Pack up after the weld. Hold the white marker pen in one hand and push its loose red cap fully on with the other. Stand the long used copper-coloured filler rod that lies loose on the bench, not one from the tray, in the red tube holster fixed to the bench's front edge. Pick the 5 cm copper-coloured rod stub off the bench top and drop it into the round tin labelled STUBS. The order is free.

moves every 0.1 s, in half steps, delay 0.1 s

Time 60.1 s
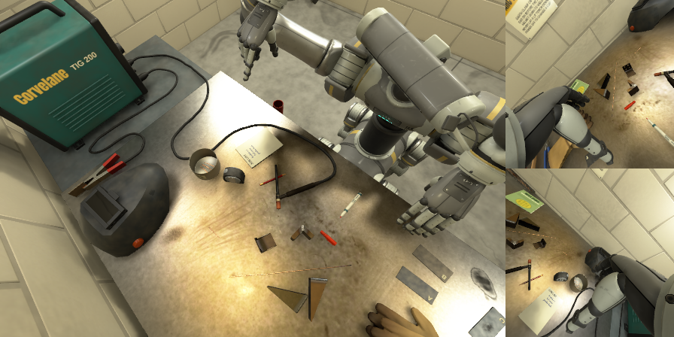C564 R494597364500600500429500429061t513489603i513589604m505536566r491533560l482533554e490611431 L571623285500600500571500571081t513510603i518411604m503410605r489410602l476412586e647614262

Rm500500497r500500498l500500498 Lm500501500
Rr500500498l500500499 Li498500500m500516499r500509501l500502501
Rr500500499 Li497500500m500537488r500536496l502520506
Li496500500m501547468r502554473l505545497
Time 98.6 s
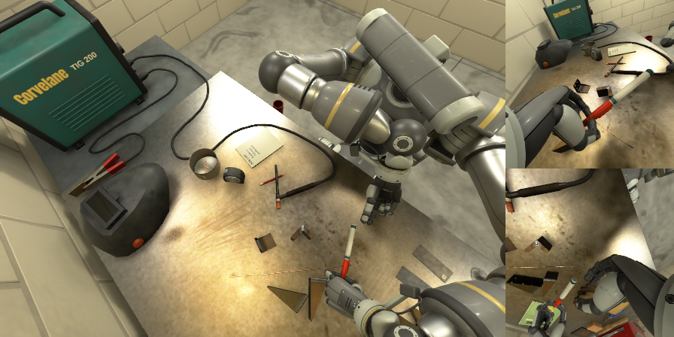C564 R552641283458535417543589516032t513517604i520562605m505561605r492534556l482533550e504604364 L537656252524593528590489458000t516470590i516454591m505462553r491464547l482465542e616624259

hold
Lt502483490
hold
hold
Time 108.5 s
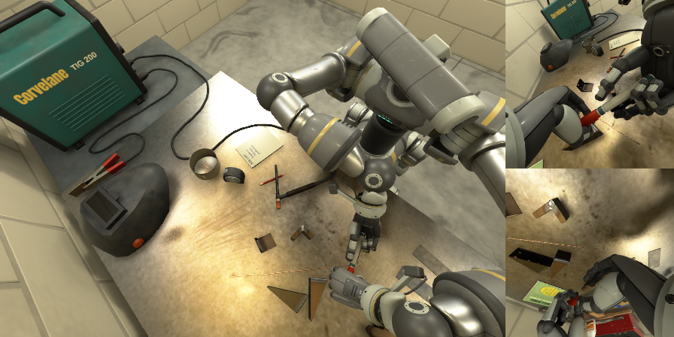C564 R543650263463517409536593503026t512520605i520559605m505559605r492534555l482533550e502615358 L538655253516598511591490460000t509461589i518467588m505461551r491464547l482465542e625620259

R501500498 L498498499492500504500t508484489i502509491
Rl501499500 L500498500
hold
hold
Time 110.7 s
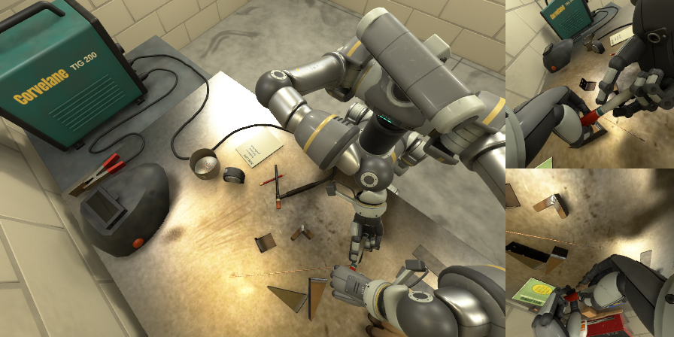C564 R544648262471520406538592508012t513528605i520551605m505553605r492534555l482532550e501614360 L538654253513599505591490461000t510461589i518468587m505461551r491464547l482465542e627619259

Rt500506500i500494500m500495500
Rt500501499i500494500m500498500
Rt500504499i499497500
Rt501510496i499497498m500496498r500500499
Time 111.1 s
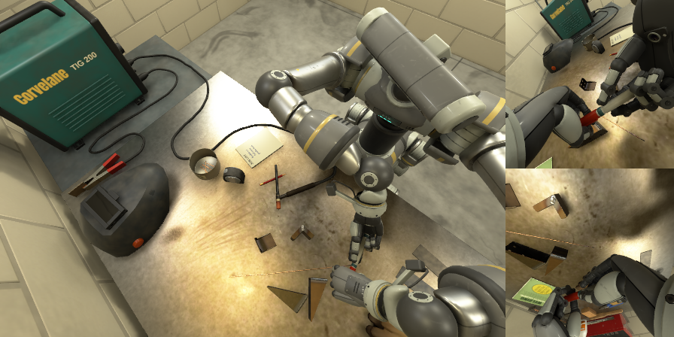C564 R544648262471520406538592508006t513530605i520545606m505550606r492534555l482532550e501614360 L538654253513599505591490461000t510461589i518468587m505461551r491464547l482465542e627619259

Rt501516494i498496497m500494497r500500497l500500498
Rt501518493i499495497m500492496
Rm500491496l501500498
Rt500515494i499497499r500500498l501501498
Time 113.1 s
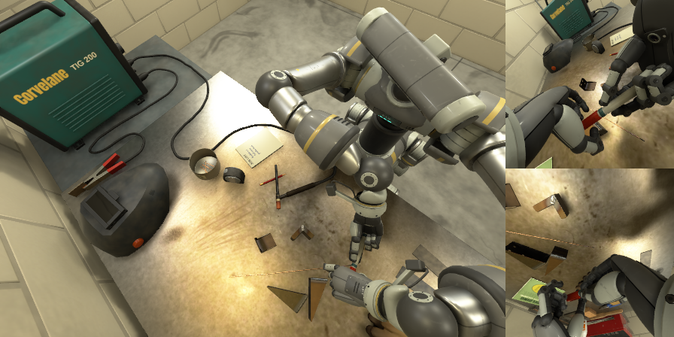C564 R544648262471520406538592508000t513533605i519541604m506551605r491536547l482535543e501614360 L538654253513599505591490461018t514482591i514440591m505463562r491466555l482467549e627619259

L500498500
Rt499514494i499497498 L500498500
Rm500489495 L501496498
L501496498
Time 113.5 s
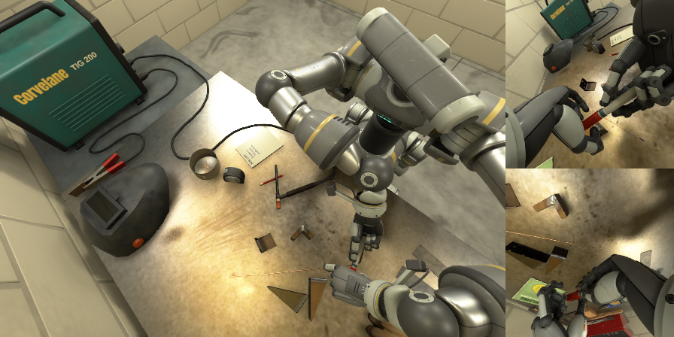C564 R544648262471520406538592508000t513534604i519541604m505551606r491536547l482535543e501614360 L538654253513599505591490461018t514482591i514440591m505463562r491466555l482467550e627619259

Ri499496499 L501496498
hold
L498498496
L490500481
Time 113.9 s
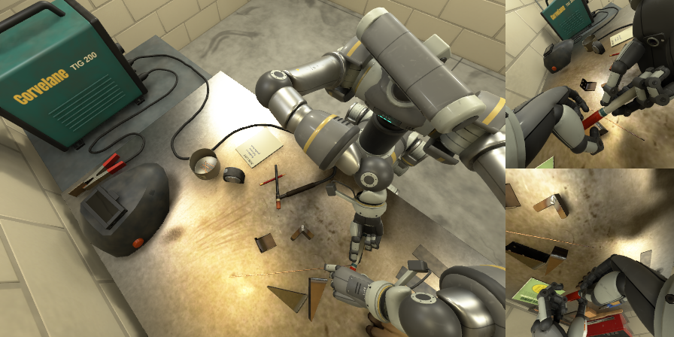C564 R544648262471520406538592508000t513533604i519541604m506551606r491536547l482535543e501614360 L538653252513599505591490461018t514482591i514440591m505463562r491466555l482467550e627619259

L480502465
L471504453
L474506450t500498500i500501500
L499516458i500502500e483508502
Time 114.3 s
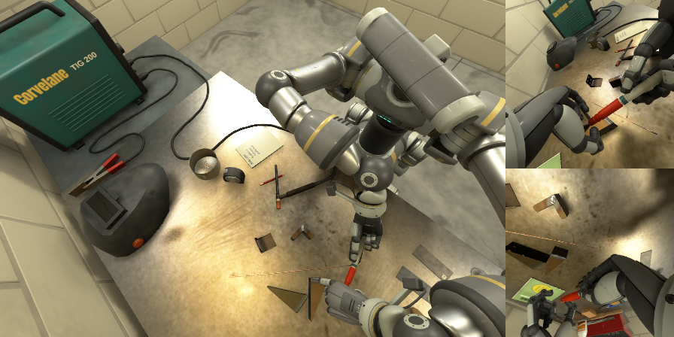C564 R544648262471520406538592508000t513533604i519541604m506551606r491536547l482535543e501614360 L534653245513599505591490461018t514482591i514440591m505463562r491466555l482467550e620620259

L522528467t501492498i501507498m500500499r500500499l500500499e514510496
L533530475499500502500t500498500i500502500m500500501r500501500l500500501e530512491
L531528484t501496499i501504499m500500499r500500499l500500499
L519516492t500502501i500498501m500500501r500500501l500500501
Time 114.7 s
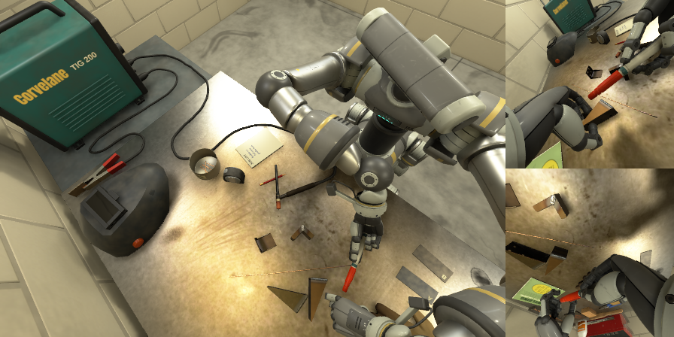C564 R544648262471520406538592508000t513533604i519541604m506551606r491536547l482535543e501614360 L538659237512599505591491461011t514477590i514444591m505463562r492466555l482467550e620623259

hold
hold
hold
L512510502
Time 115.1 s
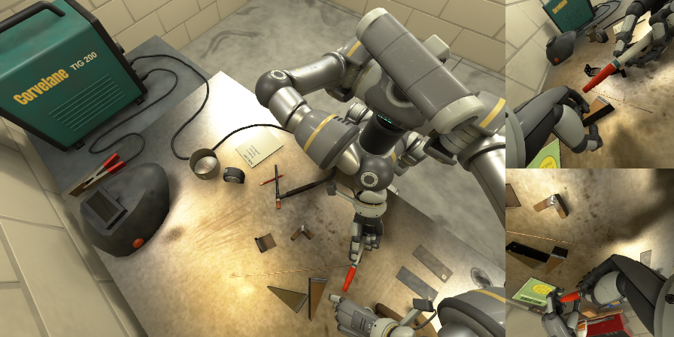C564 R544647262471520406538592508000t513533604i519541604m506551606r491536547l482535543e501614360 L539660237512599505591491461013t514478591i515443591m505463563r492466556l482467550e623624258

L523516503
L522510508
L513502513
L507498514
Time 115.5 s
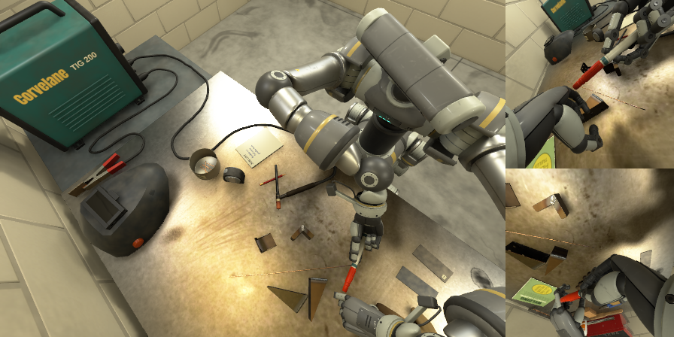C564 R544648262471520406538592508000t513533604i519541604m506551606r491536547l482535543e501614360 L543663238512599505592491461013t514479591i515442591m505463563r492466556l482467550e627625257

L507498514
Rt499514495m499488494 L507498514
L505498512
L504498511
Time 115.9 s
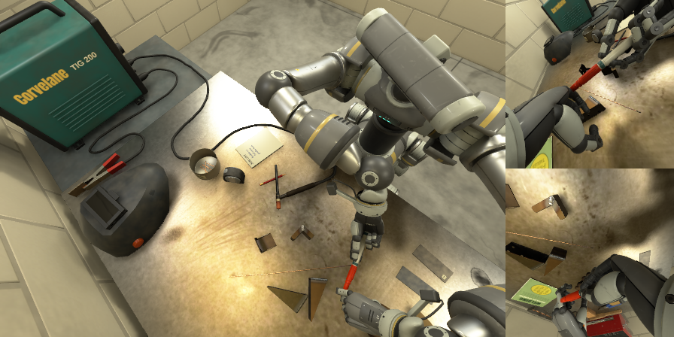C564 R545648263472520406538592508000t513533604i519541604m506550605r491536547l482535543e501614360 L545662240512599506592491462013t514479591i514442591m505463563r492466556l482467550e630625257

hold
Li500500501
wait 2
L502500510
L506498515
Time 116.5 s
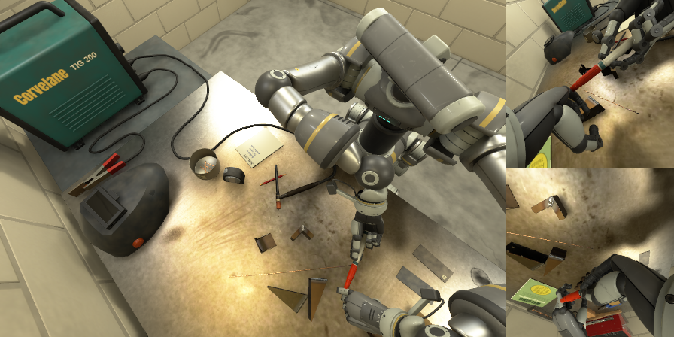C564 R545648263472520406538592509000t513533604i519541604m506550605r491536547l482535543e501614360 L545662241513599507592491462014t514479591i514442592m505463563r492466556l482467550e631625257

L508498519
Rt501516493m499491496 L506498521i500500499
L504498517
Li500501499
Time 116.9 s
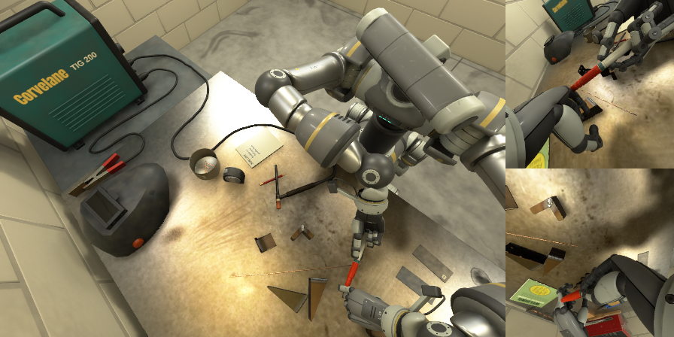C564 R545648264472521406538592509000t513534604i519541604m506551605r491536547l482535543e501614360 L546662242513599507592491463014t514479591i514442592m505463563r492466556l482467550e632625257

hold
hold
L493496499t500504500i500496500
L486496486t499505500i499494500
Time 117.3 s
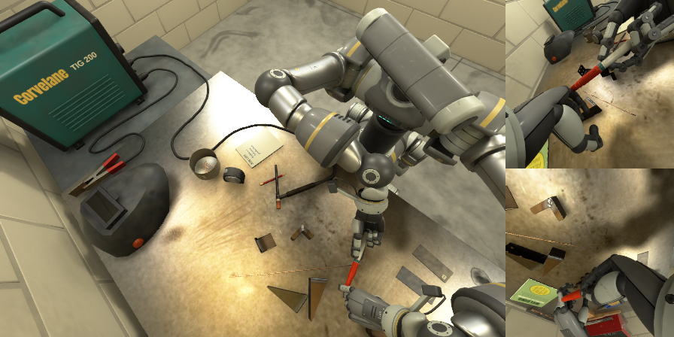C564 R545648264472521406538592509000t514535604i519541604m505552605r491536547l482535543e501614360 L546662242513599508593490464014t514479591i514442591m505463563r492466556l482467550e633625257

L481492482i499494500e476490504
L476484485493506502500
L467466496492504504500
L462456508495504503500i500501500
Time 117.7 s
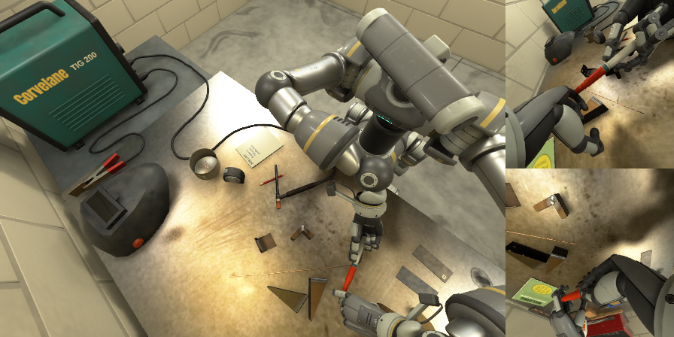C564 R544648262471520406538592508000t514534604i519541604m505552605r491536547l482535543e501614360 L543661239513599506592490461021t513483591i513436591m505463563r492466556l482467550e627623258

L466456519496502502500
L477464528496502502500
L500478538i500501500
L517490545e537490499
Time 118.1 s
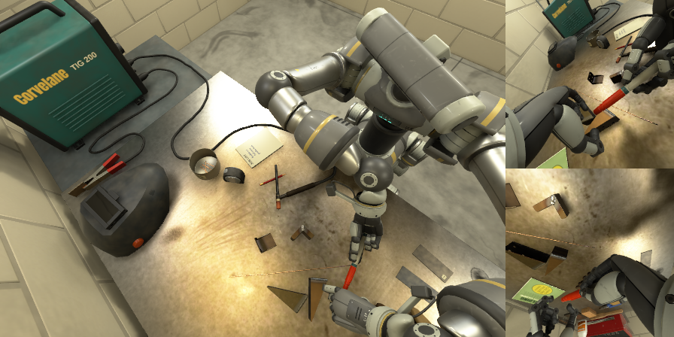C564 R544648262471520406538592508000t514534604i519541604m505552605r491536547l482535543e501614360 L535651242511599502591490459021t513484591i513437591m505463563r492466556l482467550e621619259

L524496540e540490499
L519498534e531494500
L509500520
hold
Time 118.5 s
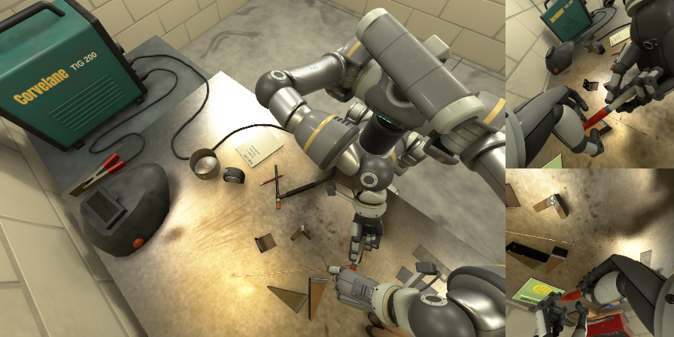C564 R544648262471520406538592508000t514534604i519541604m505552605r491536547l482535543e501614360 L539650251511599501591491459021t513484591i514437591m505463563r492466556l482467550e628618259

hold
hold
hold
hold
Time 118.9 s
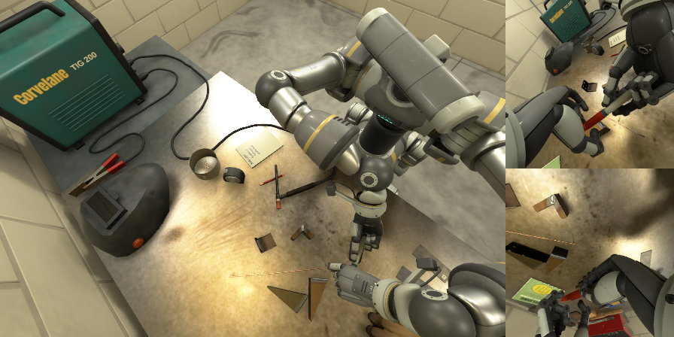C564 R544648262471520406538592508000t514534604i519541604m505552605r491536547l482535543e501614360 L539650252511599501591491459021t513484591i514437591m505463563r492466556l482467550e629617259

L501506498t501496500i501503500
L501512498t500499500i500501500
L501512498503500500500t500496499i500504499m500500499r500500499l500500499
L500510500t500499499i500502500m500500499r500501500l501500500
L500506500501502498500t500500499i500501500r500501500
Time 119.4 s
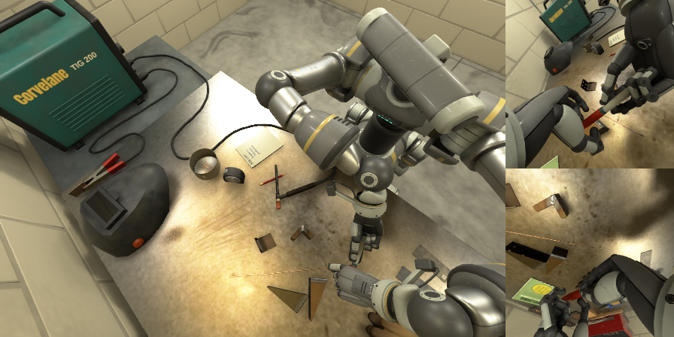C564 R544648262471520406538592508000t514534604i519541604m505552605r491536547l482535543e501614360 L540651252511599502591491459018t513482591i514439591m505463563r492466556l482467550e629618259

Lt501497499i501504499m500500499r500500499l500500499
L500500500500500500500t500499501i500501501m500500501r500499500l499500500
Lt500499500i500501500m500500501l500501500
Lt500496499i500504499m500500499r500500499l500500499
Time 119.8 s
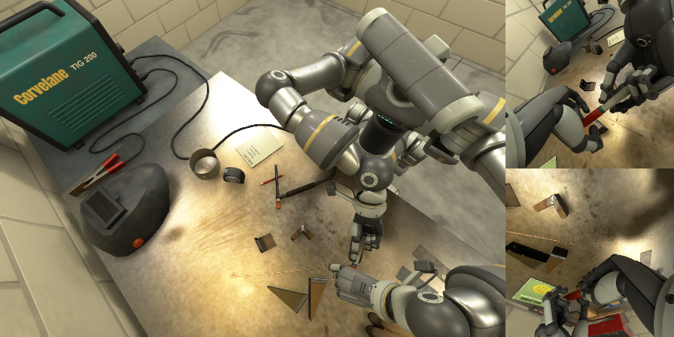C564 R544648262471520406538592508000t514534604i519541604m505552605r491536547l482535543e501614360 L540652252511599503590491458014t514479590i514443591m505463562r492466555l482467550e629619259

Lt500498500i500503500m500500501r500501500l501500500
Lt501496501i501504501m500500501
Li500504501m500500501r500500501
Lt500497500i500505500
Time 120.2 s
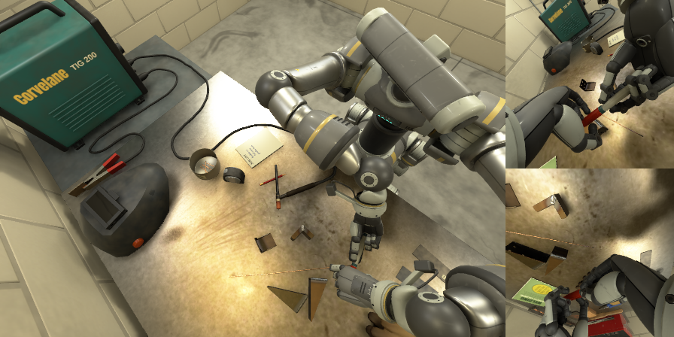C564 R544648262471520406538592508000t514534604i519541604m505552605r491536547l482535543e501614360 L540652252511599503590491458009t514476590i515446592m505463563r492467555l482467550e629619259

Lt500497500i500505500
Lt500497500i501505500
Li501505500
Lt500501499i500501499
Lt500497498i500504497m500500498r500500498l500500499
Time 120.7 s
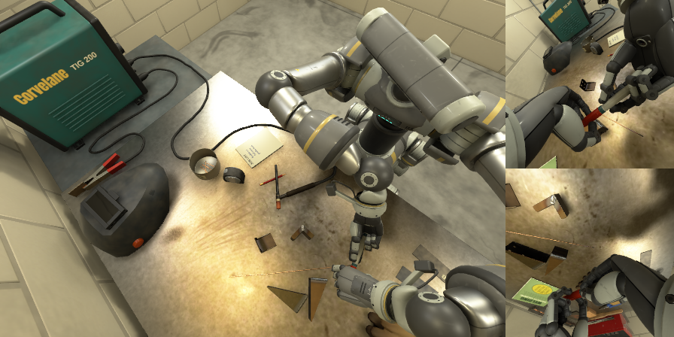C564 R544648262471520406538592508000t514534604i519541604m505552605r491536547l482535543e501614360 L540652252511599503590491458003t514473591i516452592m505463563r492466556l482467550e629619259

Lt501493496i501507495m500500497l500500498
Lt501492496r500500497
Lt501491496i501508496m500500497l501500498
Lr500500498l501500498
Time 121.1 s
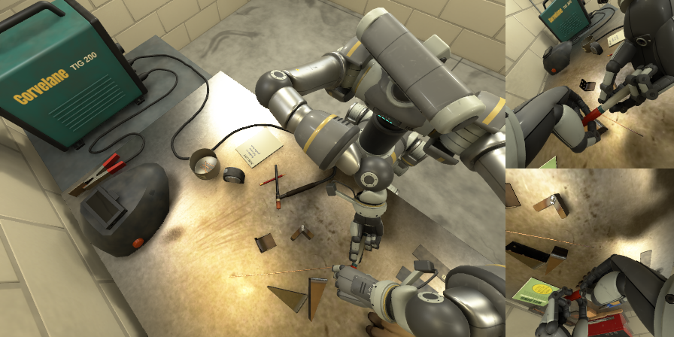C564 R544647262471520406538592508000t514534604i519541604m505551605r491536547l482535543e501614360 L540652252511599503590491458001t515472589i516453591m505463560r492466554l482467548e629619259

Lt501492497m500500497r500500498
Li502508496r500500498l500500498
Lt501491497m500500497r500500498l500500498
hold
Li500509495m500500498r500500498l500499498
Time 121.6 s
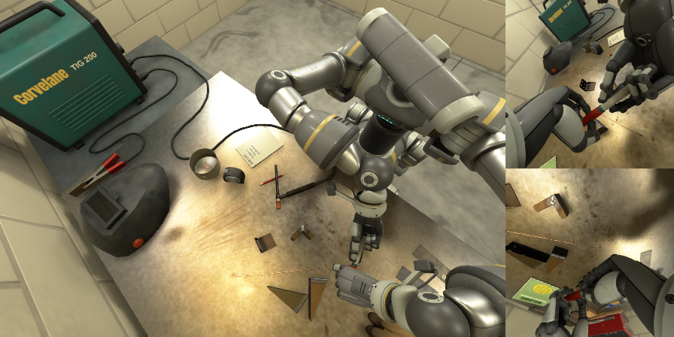C564 R544648262471520406538592508000t514534604i519541604m505551605r491536547l482535543e501614360 L540652252511599503590491458000t515471590i517454591m505463556r492467551l482467545e629619259

hold
L499498502t501492496m500499498r500499498
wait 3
Rt500508497i499498499m500495498
Rt500501500i500499500m500499500
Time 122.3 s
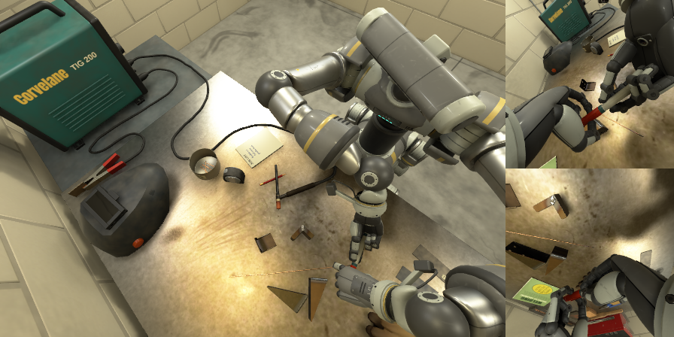C564 R544647262471520406538592508000t514534604i519541604m505551605r491536547l482535543e501614360 L540652252511599503591491459000t515471590i519454592m505462553r492466548l482466543e629619259

Rt500499500i500501500m500501500
Lt502491496r499499499l500499499
Rt500500499i500502500m500501499
Rt500500499i500503500m500502499
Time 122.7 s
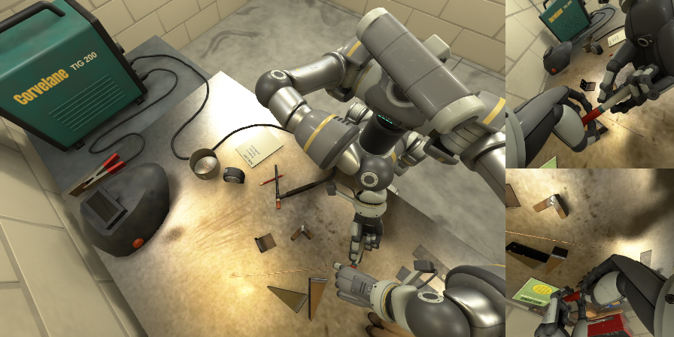C564 R544648262471520406538592508003t514532604i519542604m505552606r491536547l482535543e501614360 L540652252511599503591491459000t515471590i519454592m505462553r492465547l482466543e629619259

Rt500495500i501507500m500505500
Rt499490500i502516501m500508500r500498502l500499501
Rt499487500i500516501m500508500r500498505l500498505
Rt499492500i500510501m500504500r500499504l500499504
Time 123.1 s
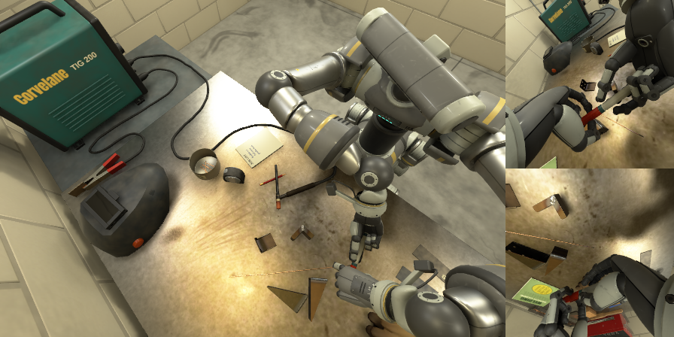C564 R544648262471520406538592508018t513525604i521553605m505559605r491534548l482534543e501614360 L540652252511599503591491458000t515471590i519454592m505462553r491465547l482465542e628619259

Ri499503500m500501500r500500506l501498503
Rm500498500l501499502 Lt503492497i499510494r500499500
R502500501t500497500i500503500m500502500l501499502
R508500506i500504500m500502500r500500502
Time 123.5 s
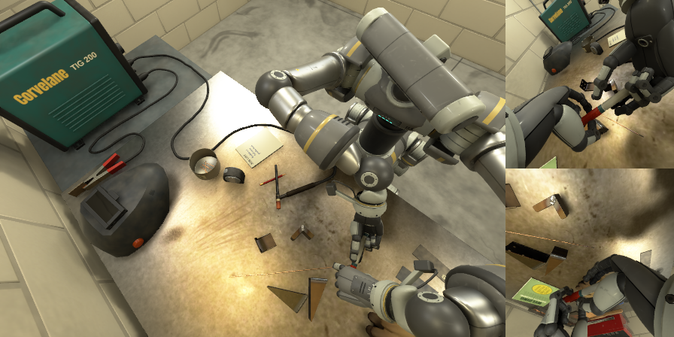C564 R544648262471520406538592508028t513519604i520559605m505560605r491534554l482532548e501614360 L540652252511599503591491458000t516471590i517455591m505462553r491465547l482465542e628619259

R514498511l500500501 Lt499492497i500506497
R517498514l500500501 Li501506497
R513500513 Lt499492497
Rl500501501 Lt499492496i500507496
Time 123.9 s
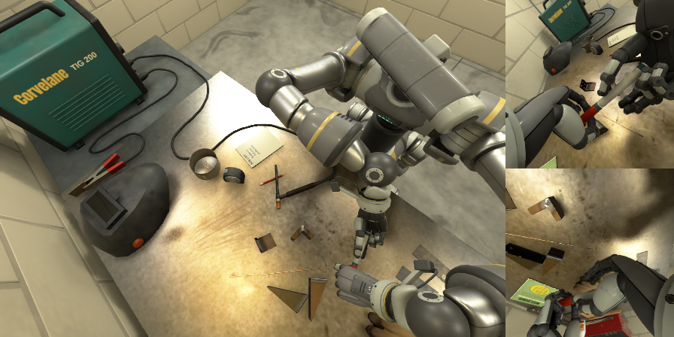C564 R547647265471520406538592508034t513516604i520563605m505563605r491534555l482532549e501614360 L540652252511599503590491458000t516467590i517459590m505462552r491464547l482465542e629619259

Lt500491496
hold
Lt500491495
hold
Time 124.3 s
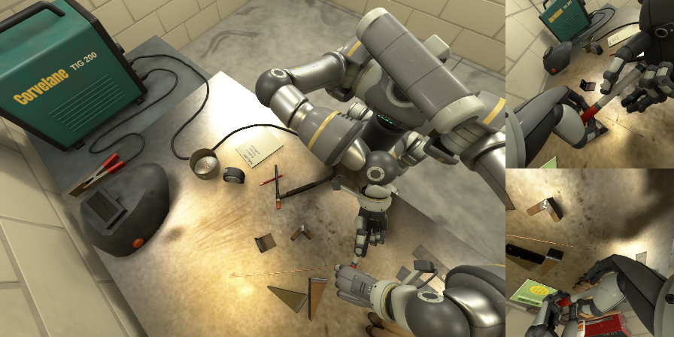C564 R547648265471520406538592508034t513516604i520563605m505563605r491534556l482533550e501613360 L540652252511599503590491458000t516466590i517459591m505462552r491464547l482465542e629619259

R503498505 Lt500491495
R512494523
R521490543
R530484561e495476525
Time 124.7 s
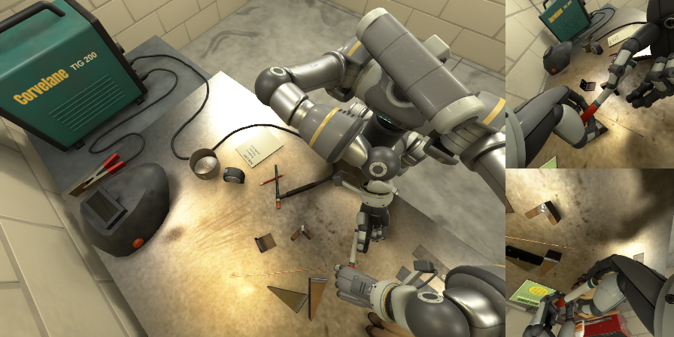C564 R549647269471520406538592508034t513516604i520563605m505563605r491534556l482533550e501613361 L540652252511599503590491458000t516466590i517459591m505462552r491464547l482465542e629619259

R527482568501502498500t500497500i500503500m500503500e495470532
R500480560503512490500t500493500i500506500m500506500
R473478545504522480500t500492500i500507500m500507500
R459478534503526477500m500505500
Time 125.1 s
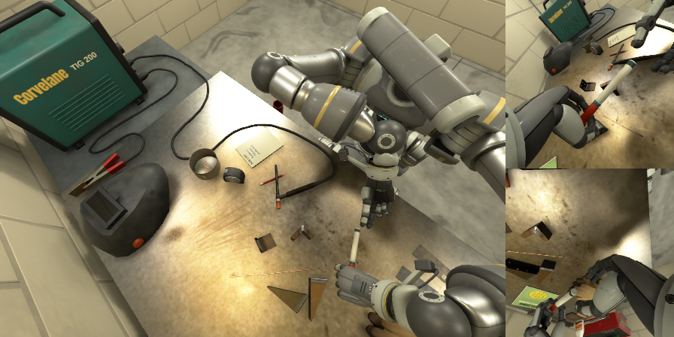C564 R551642282467523409543590507042t513512604i520567605m505567605r491534556l482533550e499608368 L540652252511599503590491458000t516466590i517459591m505462552r491464547l482465542e629619259

R455478530503528477500
R455476530503528474500
R453478529503526474500e482500544
R453482526503526477500
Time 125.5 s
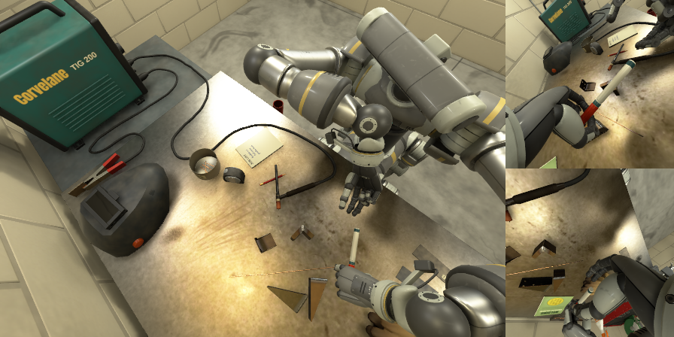C564 R541638290454533418560580498050t513508604i520570605m505570605r491534556l482533550e494609377 L540652252511599503590491458000t516466590i517459591m505462552r491464547l482465542e629619259

R457484524503528477500
R464488519505528475500
R467494515505528475500
R474500510503528477500
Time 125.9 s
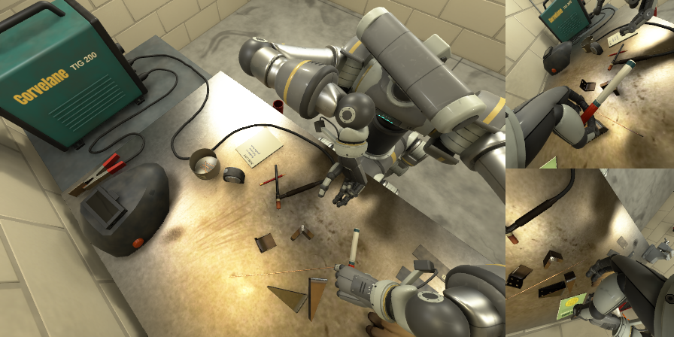C564 R531635295445545430572568486050t513508604i520570605m505570605r491534556l482533550e491609385 L540652252511599503590491458000t516466590i517459591m505462552r491464547l482465542e629619259

R478506505502526476500 L500500503
R479508503502526476500 L504506514499502502500
R480510502503528477500 L507510526496506505500
R483510502505528475500 L511514537496510507500
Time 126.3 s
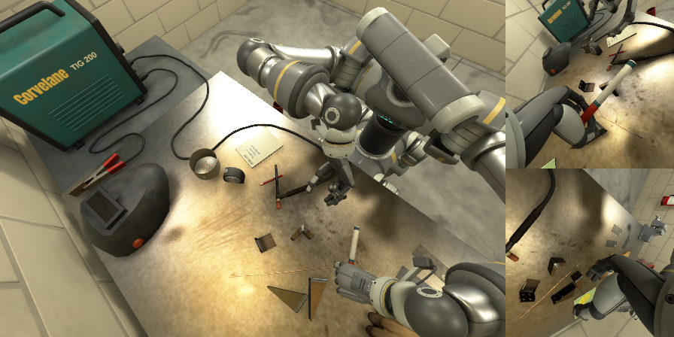C564 R526637296441557443579554471050t513508604i520570605m505570605r491534556l482533550e489611387 L540653254510599502590491457000t516466590i517459591m505462552r491464547l482465542e629619259

R482510503505526475500 L513518544496510507500
R479510503503526477500e497504510 L513522550496512507500e530504498
R479510503503528477500 L514522553495512509500
R480508502502528476500 L514520553494512508500
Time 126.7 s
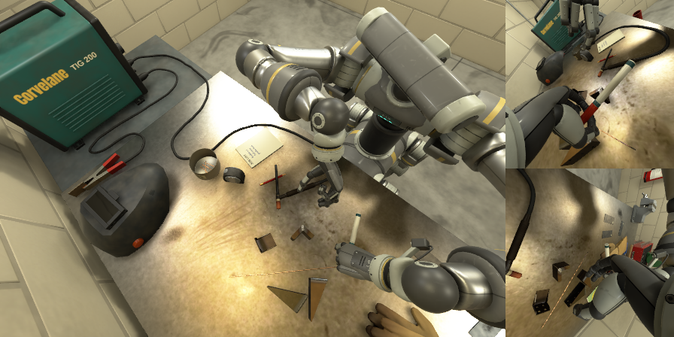C564 R522639297442570458580540456050t513508604i520570605m505570605r491534556l482533550e488613388 L542657264504600497586495450000t516466590i517459591m505462552r491464547l482465542e635621258

R480510502502526476500 L513522550494512508500
R477510502505526475500 L512524549495512509500
R479510503505526475500 L513522550495512509500
R479510503503528477500 L515520551496512507500e517502501
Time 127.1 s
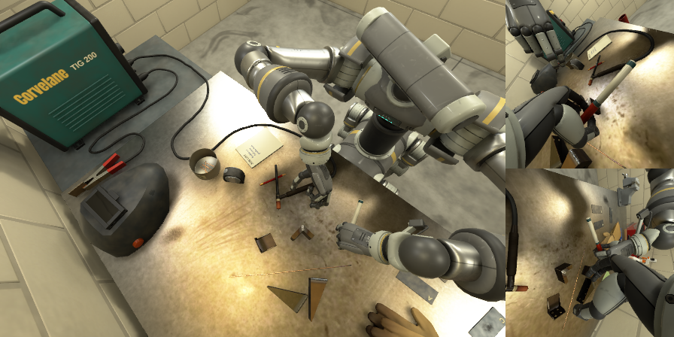C564 R517642298449581471576527441050t513508604i520570605m505570605r491534556l482533550e487615390 L545662275497600493582498442000t516466590i517459591m505462552r491464547l482465542e641623258

R479510503503528477500 L514522553495512506500
R479510503502526476500 L512524549494510508500
R477510502502526476500 L511530543496510507500
R477510502503528477500 L511536537498508506500
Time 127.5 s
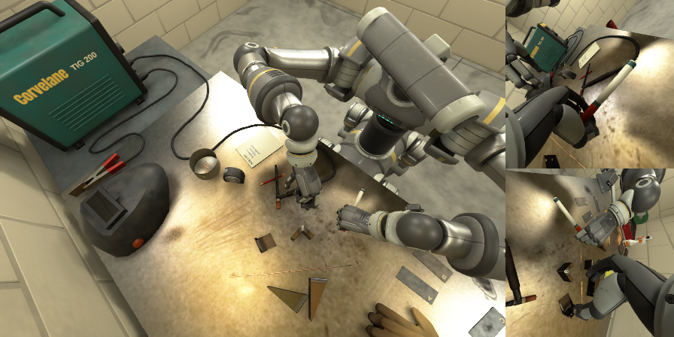C564 R513644299459589482567516428050t513508604i520570605m505570605r491534556l482533550e485618392 L547666285492599489577500437000t516466590i517459591m505462552r491464547l482465542e644624258

R477512502505528475500 L508542528497506503500
R479510503505526475500 L508546519
R478512505503526477500 L505548512e500510497
R476512504502528476500e496504515 L505548509e498510499
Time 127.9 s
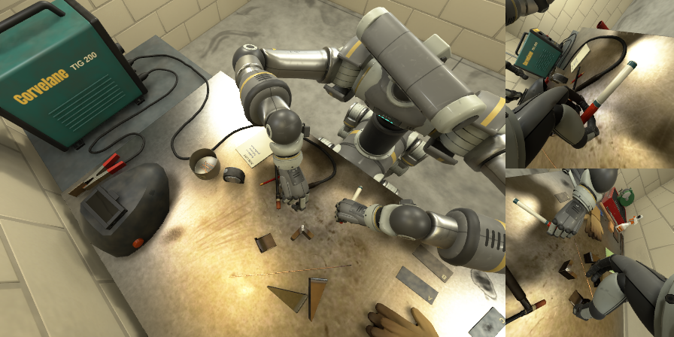C564 R509647301475597493551507414050t513508604i520570605m505570605r491534556l482533550e484621394 L549677292488599488574500433000t516466590i517459591m505462552r491464547l482465542e645627258

R479510503503526477500e502484520 L504544508e497514497
R483508504504522480500e515442525 L503534505e497512497
R483510502502522481500e525424526 L502522501e497510497
R482506503501520483500e523440519 L500518500e498506499
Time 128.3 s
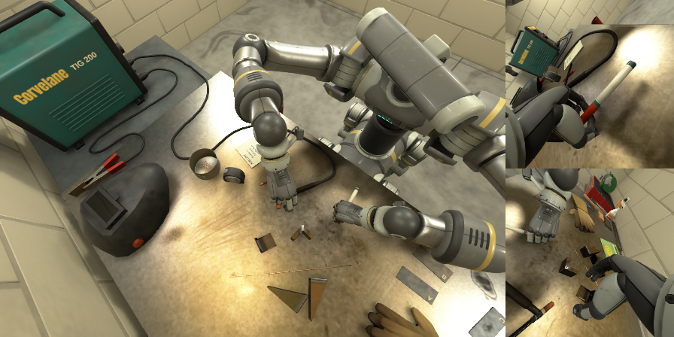C564 R505650301490599498536502407050t513508604i520570605m505570605r491534556l482533550e485616399 L550685293488599488574500433000t516466590i517459591m505462552r491464547l482465542e644630257

R486506504501514486500e515464513 L500518500
R492504501501508493500e509480505 L500512500
R497502500501504498500
R500500500
